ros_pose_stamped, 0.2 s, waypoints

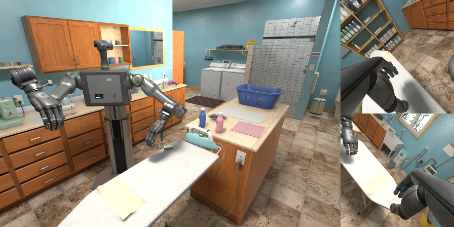R 804 -44 1273, 5 -2 -100, 47 88 0, 26, tips 18 33 148, 25 78 149, 5 78 149, -15 78 145, -33 81 130. L 532 403 1006, 1 3 -100, -55 84 2, 84, tips 18 -5 148, 25 -107 149, 5 -107 149, -15 -107 145, -33 -109 129. Camera 1574 434 1611, -93 6 -36, 7 100 -1
right_pose: {position: {x: 0.8040, y: -0.0435, z: 1.2728}, orientation: {x: 0.241, y: 0.970, z: -0.004, w: 0.024}}
right_gripper: {position: 0.0265}
right_thumb: {thumb_x: 0.0177, thumb_y: 0.0335, thumb_z: 0.1479}
right_index: {index_x: 0.0248, index_y: 0.0778, index_z: 0.1490}
right_middle: {middle_x: 0.0046, middle_y: 0.0776, middle_z: 0.1491}
right_ring: {ring_x: -0.0150, ring_y: 0.0785, ring_z: 0.1447}
right_little: {little_x: -0.0332, little_y: 0.0811, little_z: 0.1299}
left_pose: {position: {x: 0.5323, y: 0.4031, z: 1.0060}, orientation: {x: -0.286, y: 0.958, z: 0.011, w: 0.010}}
left_gripper: {position: 0.0836}
left_thumb: {thumb_x: 0.0181, thumb_y: -0.0052, thumb_z: 0.1479}
left_index: {index_x: 0.0247, index_y: -0.1065, index_z: 0.1488}
left_middle: {middle_x: 0.0048, middle_y: -0.1066, middle_z: 0.1490}
left_ring: {ring_x: -0.0152, ring_y: -0.1070, ring_z: 0.1446}
left_little: {little_x: -0.0328, little_y: -0.1087, little_z: 0.1291}

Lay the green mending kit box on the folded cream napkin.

right_pose: {position: {x: 0.8042, y: -0.0441, z: 1.2728}, orientation: {x: 0.240, y: 0.971, z: -0.002, w: 0.026}}
right_gripper: {position: 0.0271}
right_thumb: {thumb_x: 0.0174, thumb_y: 0.0333, thumb_z: 0.1479}
right_index: {index_x: 0.0248, index_y: 0.0777, index_z: 0.1490}
right_middle: {middle_x: 0.0046, middle_y: 0.0784, middle_z: 0.1494}
right_little: {little_x: -0.0331, little_y: 0.0811, little_z: 0.1299}
left_pose: {position: {x: 0.4275, y: 0.4815, z: 0.9534}, orientation: {x: -0.099, y: 0.995, z: 0.000, w: 0.001}}
left_gripper: {position: 0.0834}
left_index: {index_x: 0.0247, index_y: -0.1060, index_z: 0.1488}
left_middle: {middle_x: 0.0048, middle_y: -0.1067, middle_z: 0.1488}
left_ring: {ring_x: -0.0152, ring_y: -0.1068, ring_z: 0.1446}
left_little: {little_x: -0.0329, little_y: -0.1088, little_z: 0.1293}
